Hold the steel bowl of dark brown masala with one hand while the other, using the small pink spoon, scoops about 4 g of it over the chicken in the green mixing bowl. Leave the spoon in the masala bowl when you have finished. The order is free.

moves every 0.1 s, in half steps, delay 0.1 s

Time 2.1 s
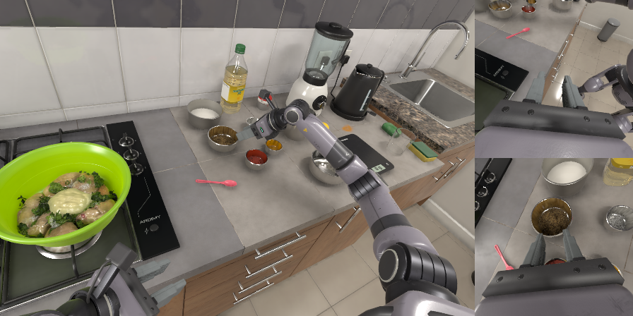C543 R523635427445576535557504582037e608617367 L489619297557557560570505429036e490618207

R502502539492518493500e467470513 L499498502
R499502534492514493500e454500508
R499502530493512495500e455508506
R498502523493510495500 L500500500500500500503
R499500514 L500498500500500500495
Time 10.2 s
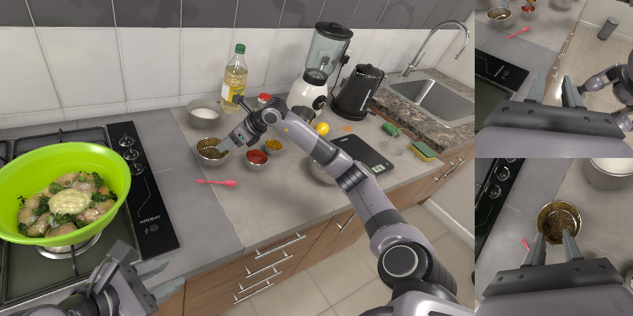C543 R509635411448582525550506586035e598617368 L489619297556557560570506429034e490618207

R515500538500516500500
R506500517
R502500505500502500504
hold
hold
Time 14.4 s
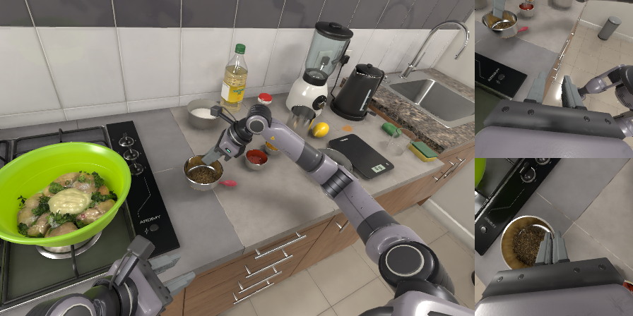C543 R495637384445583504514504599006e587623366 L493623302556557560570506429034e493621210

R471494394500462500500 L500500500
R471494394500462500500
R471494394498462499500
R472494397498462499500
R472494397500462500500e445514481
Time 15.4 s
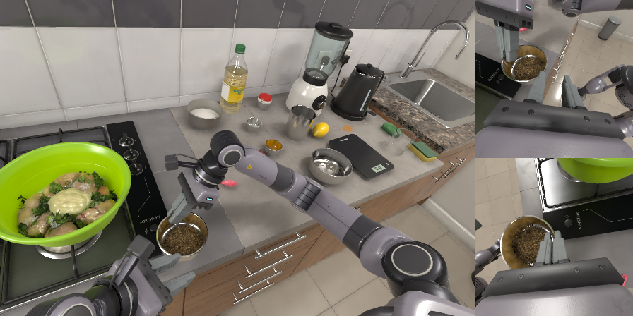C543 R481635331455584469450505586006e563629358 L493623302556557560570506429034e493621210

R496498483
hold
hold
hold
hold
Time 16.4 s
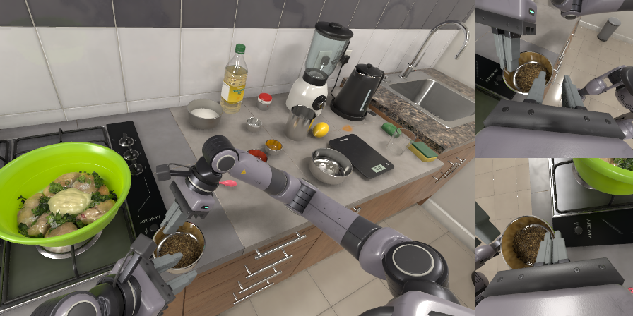C543 R480635327456584468446504584006e562629357 L495626304557557560570504429036e494622212

L526534532501500498500
L522530526501500498493
L517520517
L511512511
hold
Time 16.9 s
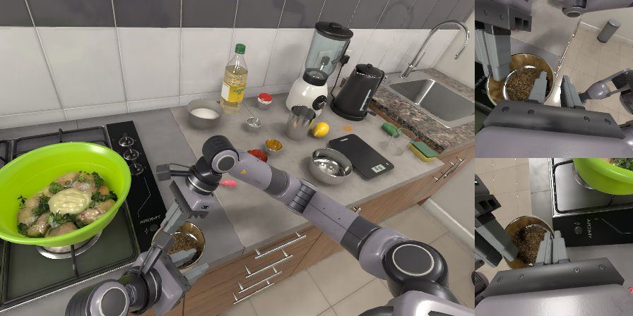C543 R480635327456584468446504584006e562629357 L500633310558556560570504429030e497625215

hold
L500500500
L500500500500500500470
hold
hold
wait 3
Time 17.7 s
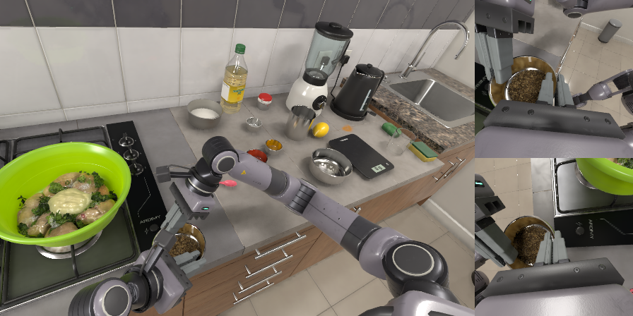C543 R480635326457584467445505584006e562629357 L500633311558555560570504429009e497625216

hold
R498496506499502502500
hold
hold
R498498506500502500524
hold
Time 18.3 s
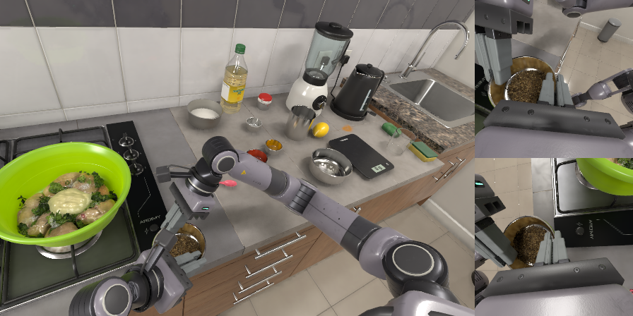C543 R480635326457584467445505583006e562629357 L500633311558556560570504429008e497624216

hold
hold
hold
hold
R503496503
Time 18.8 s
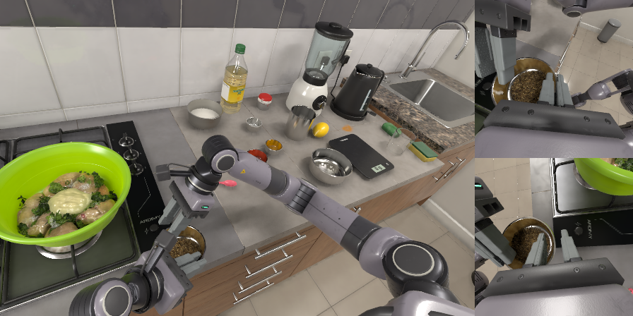C543 R480635327457584467446505584030e562629357 L500633311558556560570504429008e497625215

R507486505
R513470510
R521452517
R528452539501506498495 L500500500499500504500
R529470567502514494500 L500500500496500505500
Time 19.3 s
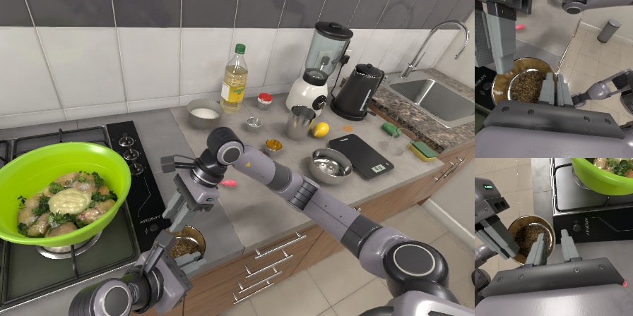C543 R483627330456584468446504584030e563625360 L500633311558556560570504429008e497625215

R529496591504522491489 L498502499489500511500
R524518602506526490500 L497506501483500517500
R520534607507530488494 L496506500479500522500
R517538610507530488500 L496504499476500523500
R518538608507530488495 L496502499479500520500
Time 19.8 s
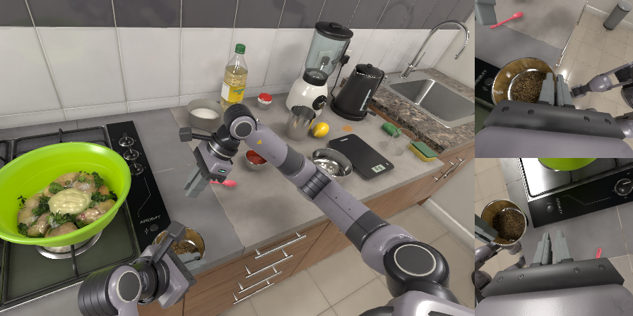C543 R490629355458589481467505594013e573621365 L499635311549571551570503429008e497617219

R519536609508530486500 L498502499486500514500
R519534604507528488500 L500502500493500508500
R516530595506526490500
R513524576506522491494
R510516551505516493500
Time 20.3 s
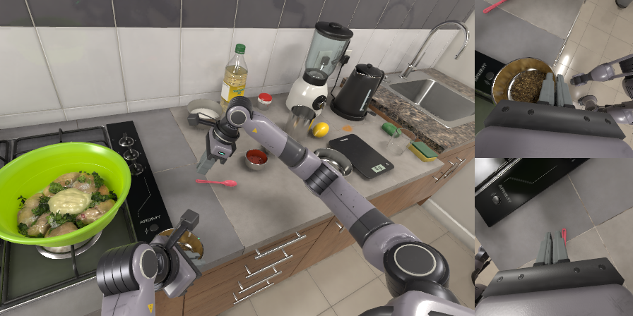C543 R494638382465594495492502600000e575618366 L499635311542579544570502428008e498613221

R506510528503508497500
hold
hold
hold
hold
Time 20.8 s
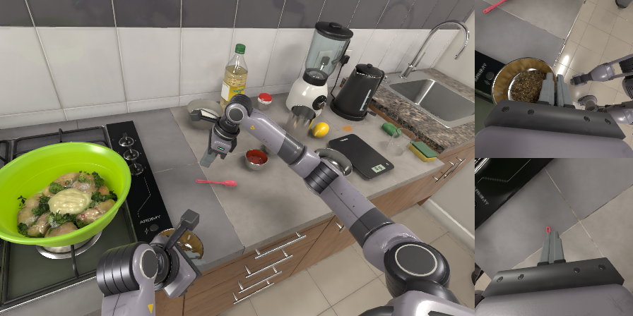C543 R495640388467594499497500600000e575618366 L499635311542579544570502428008e498613221

R498508499
R496516500
R493532502
R493546502
R493552502
R494548500
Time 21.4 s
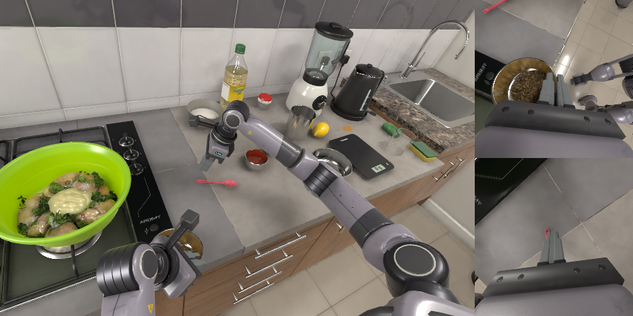C543 R494648388467595499497500600000e576621365 L499635311542579544570502428008e498613221

R496534499
R500522500
R502512501
R500508500
hold
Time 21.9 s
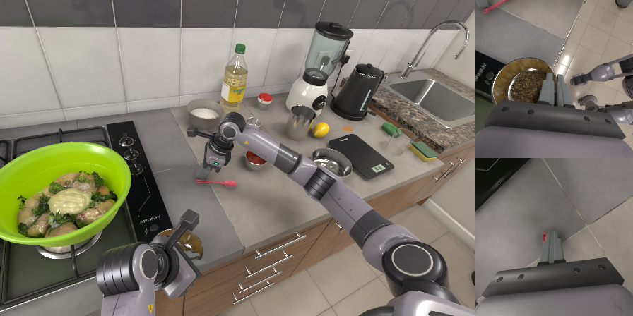C543 R493654388467594499497500600000e576623365 L499635310542579544570503428008e498613221

hold
R501506496
R500506489501502498500
R500504472499510497500
R501504455498518499500
R503502443500528500500
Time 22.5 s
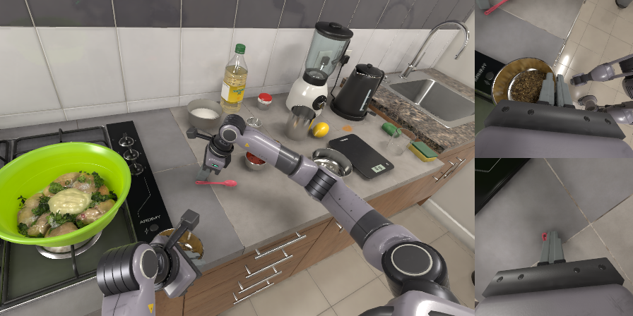C543 R493654385467595501502500600000e577623365 L499635311542579544570502428008e498613221

R511502440498534499500
R521502442498536499500
R530502445498536499500
R541502450500536500500
R549502457498538499500
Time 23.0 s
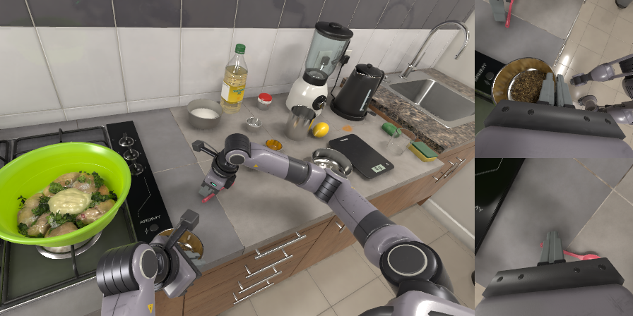C543 R500654369469594512536499593000e585625366 L499635311543579544570502428008e498613221

R552502467498538499500e533500502
R552502477499538497500
R553502486499538497500
R556502494499536497500
R561502503499536497500
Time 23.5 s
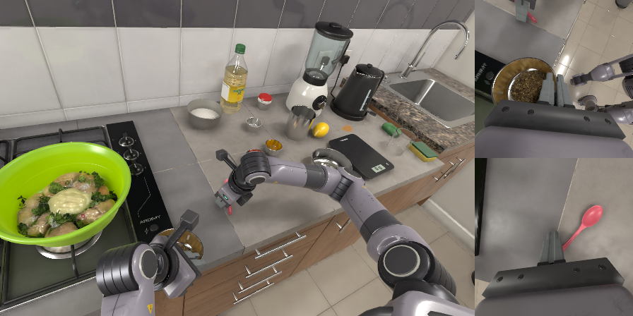C543 R513654364474594522565500576000e595622367 L499635311543579544570502428008e498613221

R561500509499536497500
R553490512499532497500
R539476511500526500514
R521464502510520506510
R510460491522518511519
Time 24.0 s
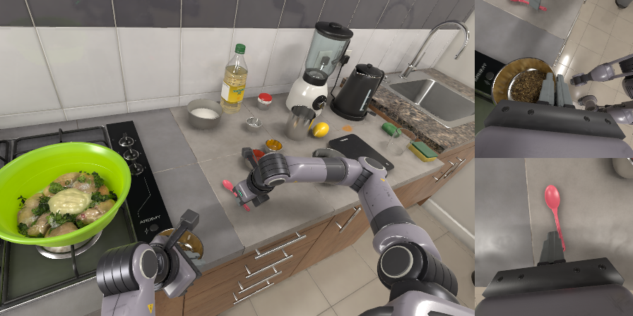C543 R525651366480594528582500557000e604613368 L499635311543579544570502428008e498613221

R507466488526516515500
R508474486528514515513
R509480488526514515500
R506482490523512513508
R505488493518510509500
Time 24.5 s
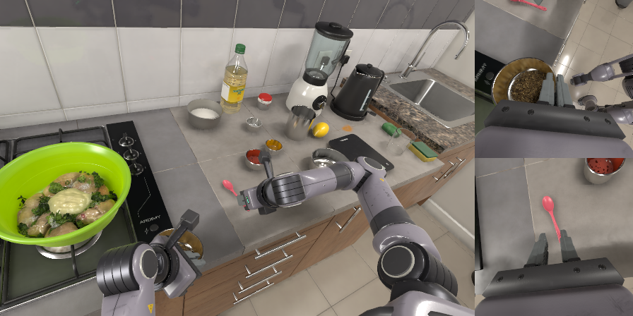C543 R527644362474581552589500545029e603614368 L499635311542579544570502428008e498613221

R502492494511506504500
hold
hold
R500500500500500500500
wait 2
R499504502500496500500
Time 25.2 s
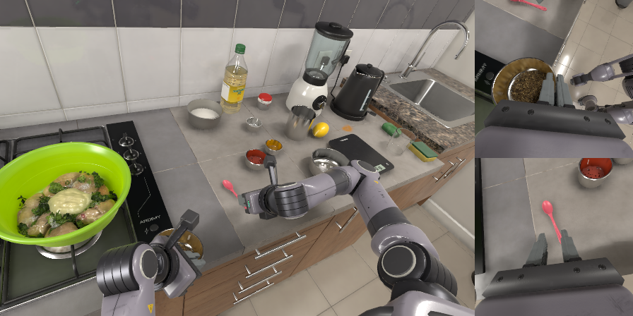C543 R527642361473577558591500542029e600617368 L499635311542579544570502428008e498613221

R500510504500490500503
R500518511500482500500
R499526514500476500500
R497534514500474500496
R498538510499476502500
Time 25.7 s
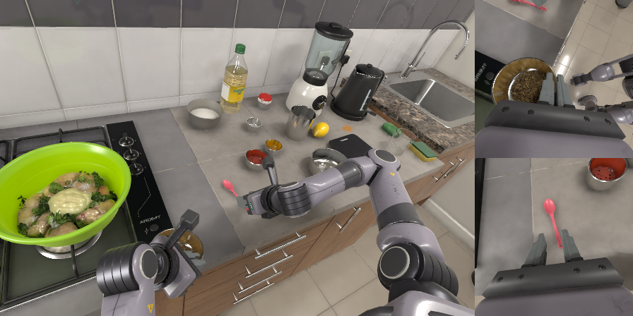C543 R527648364464577553583499556032e610600368 L499635311543579544570502428008e498613221

R500534506499484502500
R501524503500492500500
R500516500
R500510500
hold
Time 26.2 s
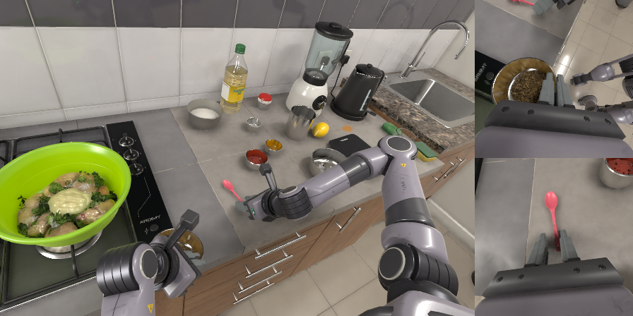C543 R527653365460576550578500563027e612593368 L499635311542579544570502428008e498613221

hold
R500504500498500499473
hold
hold
hold
hold
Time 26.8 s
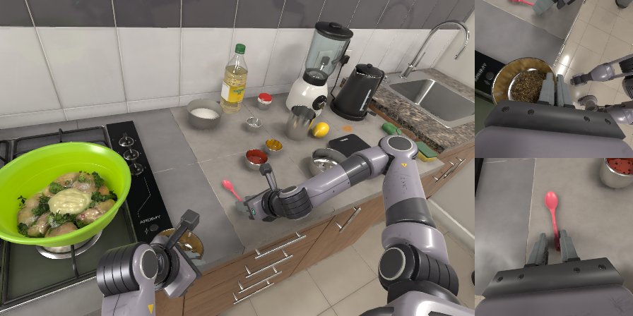C543 R527653365459577550578500563024e612593368 L499635311542579544570502428008e498613221

hold
hold
hold
R501494503
R497480501
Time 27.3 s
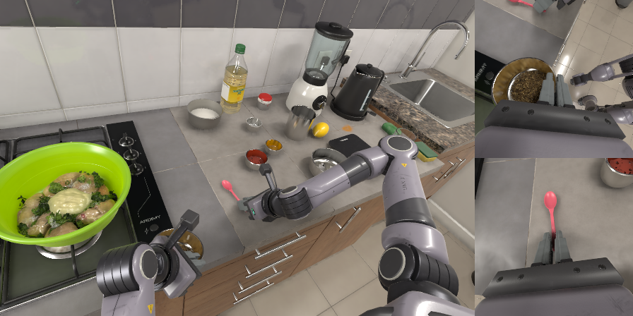C543 R527653364459577550578500563011e612592368 L499635310542579544570502428008e498613221

R484456502501492498500
R471442502500484496500
R454452503498474493500
R440472504497466490500
R436488505496464488500
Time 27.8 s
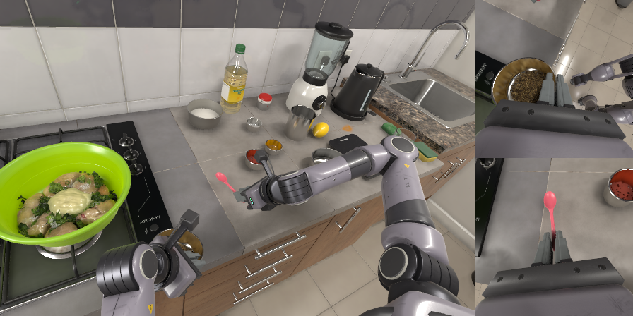C543 R519643365456579543568497573011e609603369 L499635310542579544570503428008e498613221

R437492501498462488500
R445490493500460489500
R455486489499462491500
R463482485497462490500
R468480483497462490500
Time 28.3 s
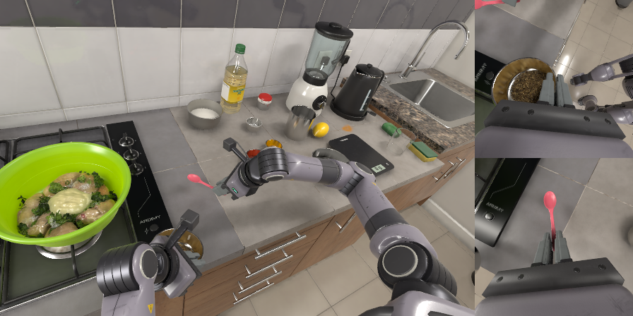C543 R505639364453584526539494592011e594620368 L499635311542579544570502428008e498613221

R473480481497462490500
R478478479497462490500
R486476475498464488500
R493476474498464488500
R498474471498462488500
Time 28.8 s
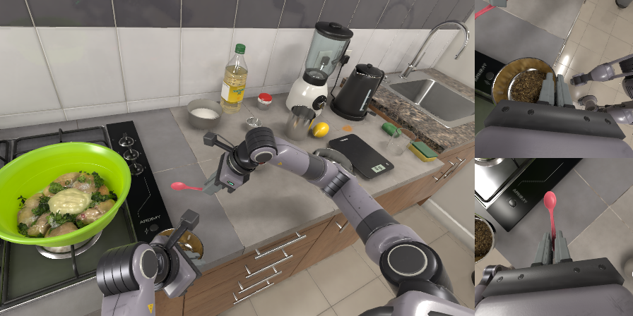C543 R500634359455589510508493599011e586621367 L499635311542579544570502428008e498613221

R504472469497462490500
R511472468497462490500e478476502
R515472467496462488500e489466506
R521470468496464488500e494456509
R527470463497464490500e503460508
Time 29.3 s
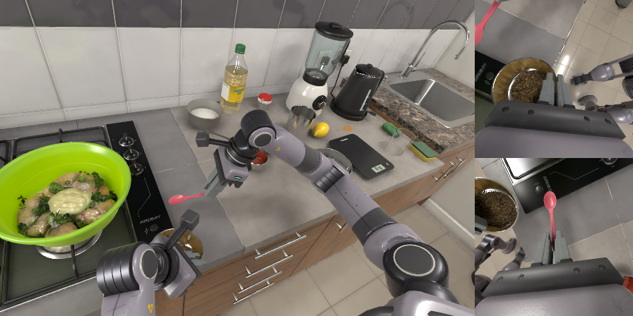C543 R502626350465593492470497595011e579614368 L499635311542579544570502428008e498613221

R532470463497464490500e500460506
R531472459497464490500e494462504
R516482453497468490500e483470500
R499490448497474492500e474478496
R486500458498484495500e472484495
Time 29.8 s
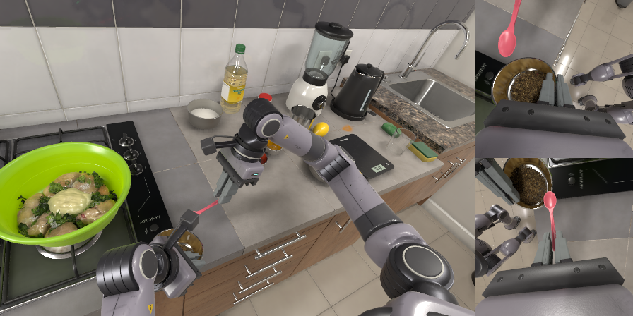C543 R508620339478596481442502581011e576606368 L499635311543579544570502428008e498613221

R486506475e476496495
R491504490
hold
hold
hold
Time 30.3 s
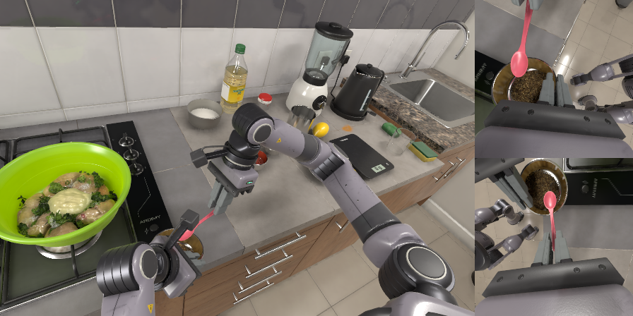C543 R506620334480596480438504578011e574605368 L499635310542579544570502428008e498614221

R494506498505494493500e484494496
R488512493508488486500e465486491
R484514492511486483500e458478488 L498500499
R486516492511488483500e461478489
R485522494510492487500e474480490 Le499500502
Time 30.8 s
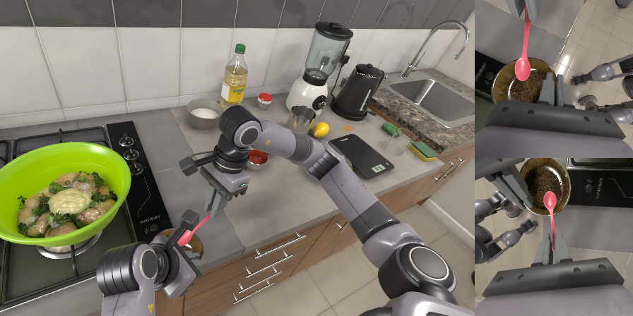C543 R503623333491598484432506574011e566602365 L499635311543579544570502428008e498614221

R484530496507496492500e483488493
R488528497503500497500e491496496
R492522493500500500500e499504497
R495516491493500506500e509508504
R493512491489502513500
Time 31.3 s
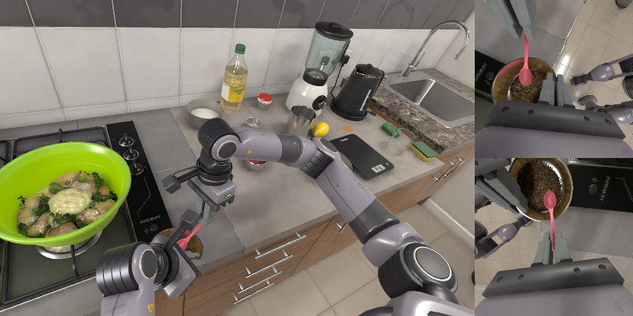C543 R500629331497599488431507572011e564601365 L499635310542579544570502428008e498614221

R493510491484502518500
R491512490484502519500
R490512487484502519500
R488510487484502518500
R490508487486500514500
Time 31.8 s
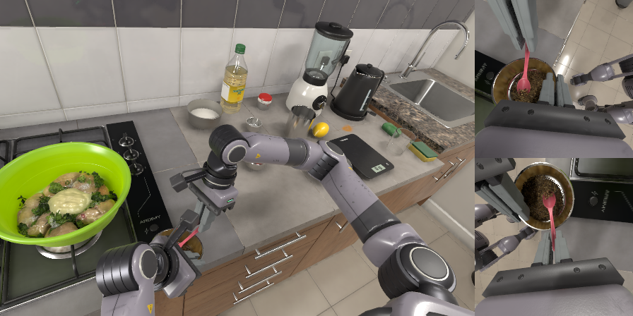C543 R498632329483595476431506572011e571604367 L499635311542579544570502428008e498614221

R491506490489500513500
R492504493491502512500
R494500493492502510500
R499500497489500511500
R504498501488500515500
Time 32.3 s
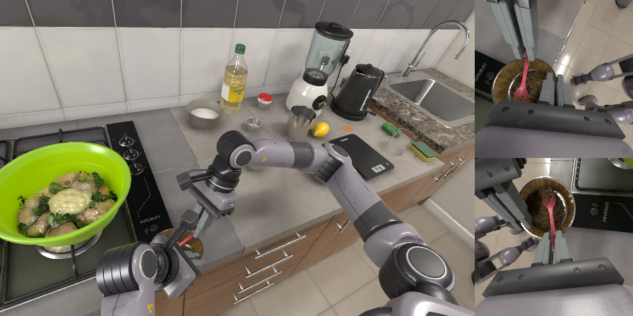C543 R496633326471589466431505572011e577607369 L499635310543579544570502428008e498614221

R509494504485502516500
R516490504486502514500
R516486508489502511500
R516484513493500508500
R517484517496500505500
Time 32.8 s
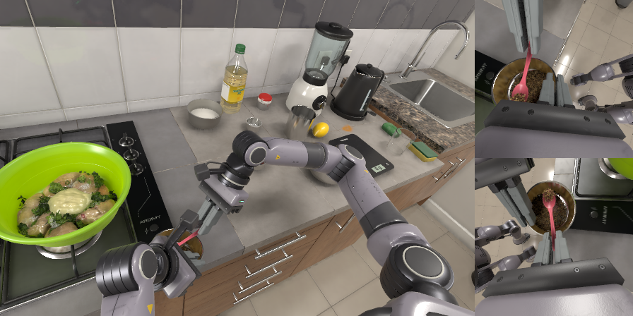C543 R498632327461582457431505573011e586607370 L499635310543579544570502428008e498614221

R516486519499500504500
R512492513
hold
hold
hold
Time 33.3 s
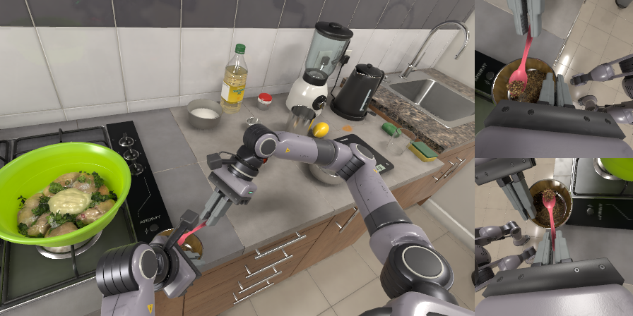C543 R502629331459580456431504573011e592605370 L499635311542579544570502428008e498614221

hold
hold
hold
R507494505499500502500
R514488514498500506500
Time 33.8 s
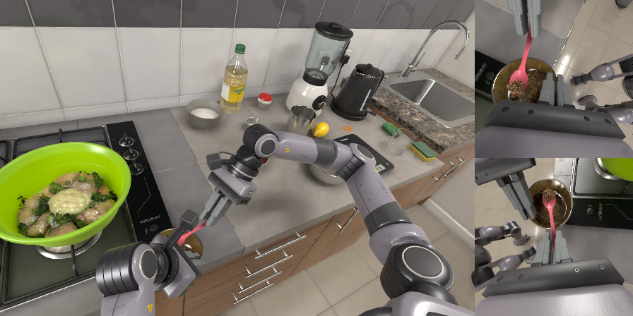C543 R502628331458579456431504573011e592605370 L499635311543579544570502428008e498614221

R518472531497504512500
R510456540498506516500
R469450535499506513500
R423452521500508506500
R393464509499508502500
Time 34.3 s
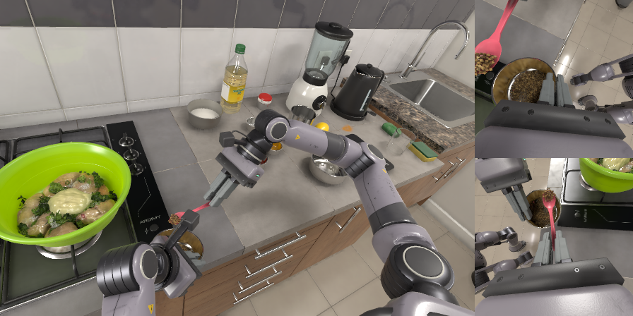C543 R497618339449574457435499576011e591604370 L499635311542579544570502428008e498614221

R388472507500508500500
R388486507500508500500
R386496507502510501500
R384502506502510501500
R386502507504508501500
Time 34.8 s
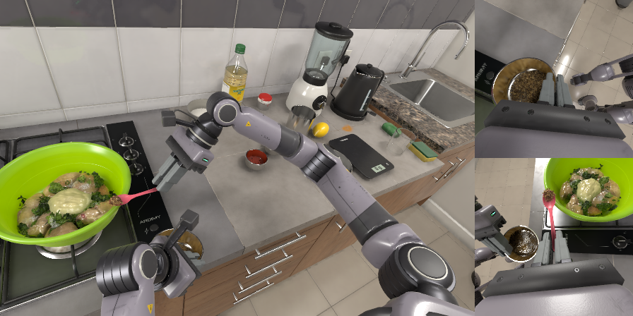C543 R467614341446574460440500580011e562605364 L499635311542579544570502428008e498614221

R390500511511504504500
R400498514521500506500
R426494514529494507500
R449490514536488508500
R466488515538486508500
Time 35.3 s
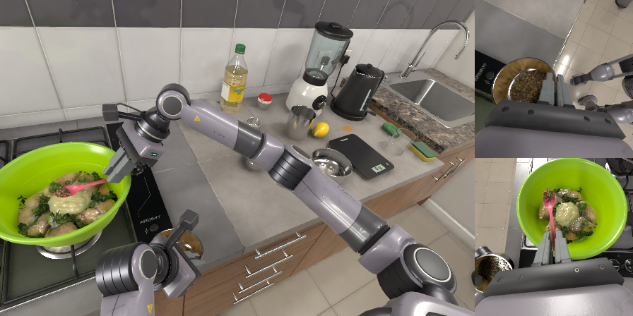C543 R445613344444578472438482576011e542597351 L499635310542579544570502428008e498614221

R472488511536486508500
R477488510536486508500
R479486509536486506500
R480486507536484506500
R481484505536484508500
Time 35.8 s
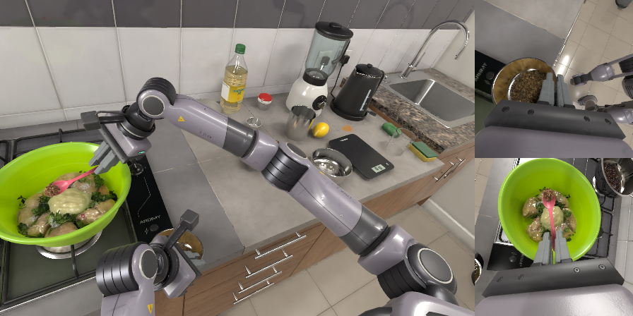C543 R439610347441580491430455556011e538592345 L499635310542579544570502428008e498614221

R481486505536484508500
R481486505536486508500
R482486502536486508500
R483486500536484508500
R485486500536484508500
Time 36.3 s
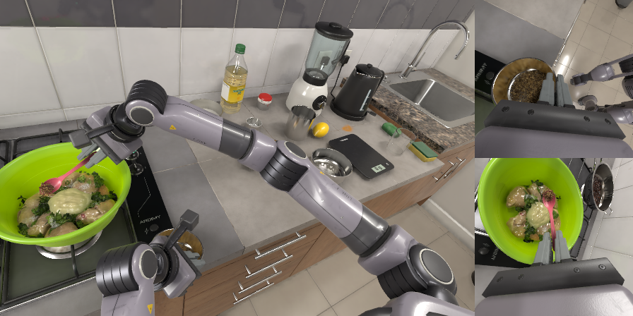C543 R434606347436576508428436528011e537590344 L499635311542579544570502428008e498614221

R486486499536486508500
R486484499536486508500
R486486497536484506500
R487486495534484507500
R487488495534486507500
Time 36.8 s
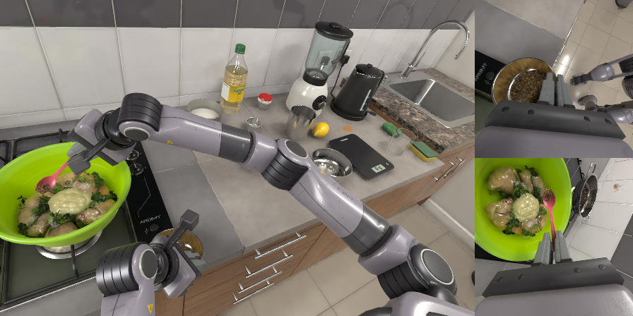C543 R430603347430568522431428498011e537589343 L499635311542579544570502428008e498614221

R489488496536486508500
R488488493536484508500
R490490494532486506500
R490490494528488505500
R493492495522490504500
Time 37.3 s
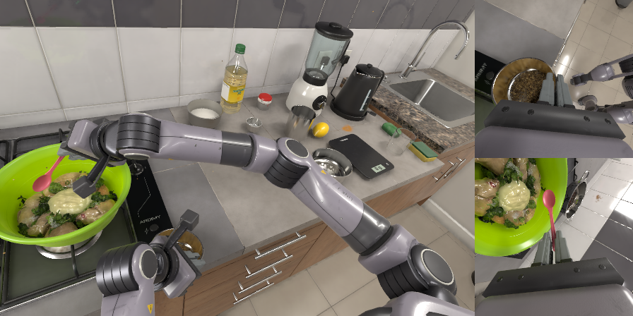C543 R427599345422553531438430465011e538589344 L499635311542579544570502428008e498614221

R495496496514494503500
hold
R499500497
R501500498500500500500
hold
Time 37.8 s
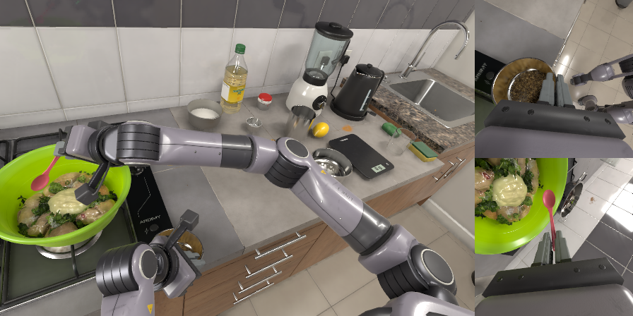C543 R426599344420550532440431459011e538589345 L499635310542579544570502428008e498614221

hold
hold
hold
hold
hold
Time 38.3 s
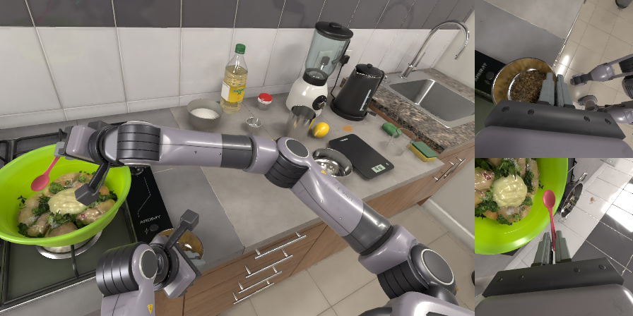C543 R426599344420550532440431459011e538589345 L499635310542579544570502428008e498614221

hold
hold
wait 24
R510498502499502497500
R523498502494506493500
R540498503487512490500
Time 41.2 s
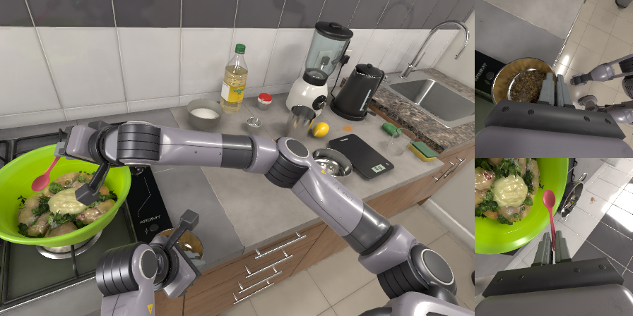C543 R427599344420551533439432459011e538588345 L499635311543579544570502428008e498614221

R556498500480516486500
R570498502475520482500
R577496502473520481500
R579496501473522481500
R581500502472522478500
